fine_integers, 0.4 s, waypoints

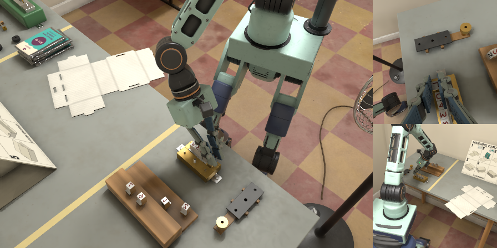R 506 28 870, 15 49 -86, 95 -30 -1, 14. Base. Camera 918 164 1557, -54 -28 -79, -46 89 0
50587,2831,86961,-22274,-16297,-6017,1380,0,0,0

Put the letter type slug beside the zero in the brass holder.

50512,2393,86498,-22194,-16461,-5970,8,56,0,0
